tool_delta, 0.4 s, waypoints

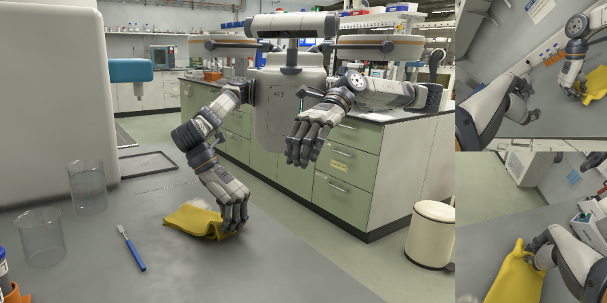R 14 376 611, 1 100 0, 86 -1 -52, 3, tips 15 34 125, 22 51 126, 5 53 126, -13 48 122, -28 49 109. L 149 218 596, -27 91 -30, 62 40 67, 36, tips 15 -21 124, 21 -72 125, 4 -73 125, -12 -73 122, -28 -75 110. Camera 402, 0 32 95, 100 -1 0

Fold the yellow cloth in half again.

R505525499499500495497t504536483i497479490m500488494r500500500l500501500 L500500500t500500500i500500500m500501500r500500500l500500500
